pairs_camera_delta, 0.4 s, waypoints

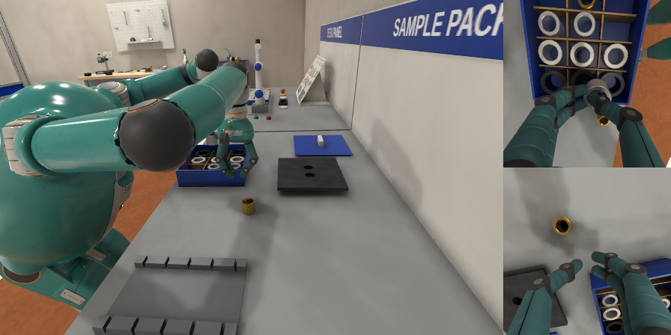R -37 12 698, 2 90 44, -97 -9 22, 12, tips 0 -15 146, 12 14 147, -12 14 147. L -124 -116 925, 7 93 35, -99 3 11, 0, tips 0 8 144, 12 -7 146, -12 -6 146. Base. Camera 1247, -5 -90 -43

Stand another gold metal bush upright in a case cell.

R: position x=+13 y=+30 z=-49 rotation rx=-0.5 ry=+4.0 rz=-0.3 grip=+1 thumb thumb_x=+0 thumb_y=+0 thumb_z=+0 index index_x=+0 index_y=+0 index_z=+0 middle middle_x=+0 middle_y=-1 middle_z=+0 | L: position x=-34 y=+37 z=-65 rotation rx=-3.7 ry=+0.1 rz=+0.1 grip=+1 thumb thumb_x=+0 thumb_y=-22 thumb_z=-12 index index_x=+0 index_y=+19 index_z=-10 middle middle_x=+0 middle_y=+17 middle_z=-9 | base forward=+0 left=+0 turn_left=+0.0
